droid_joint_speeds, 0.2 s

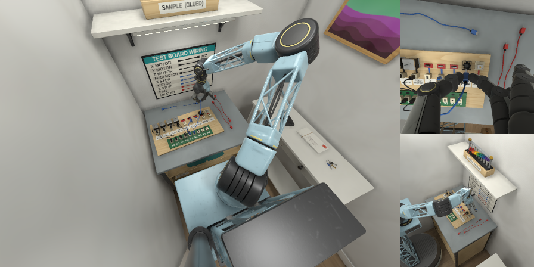R joints 53 55 62 107 117 -53 -54, 722 -111 171, 11 0 -99, 3 -100 1, 8, tips 0 -20 175, 30 108 170, 0 12 178, -30 107 171. Torso joints 613. Base. Camera 5 178 900, 50 -20 -84, -37 -93 0

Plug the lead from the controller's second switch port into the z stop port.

[-0.09, 0.12, 0.09, -0.15, 0.02, -0.20, -0.55, 1.00, 0.000, 0.000, 0.000, 0.000, 0.000, 0.000, 0.000, 0.000, 0.000, 0.000, 0.000, 0.000, 0.000, 0.000, 0.000, 0.00]
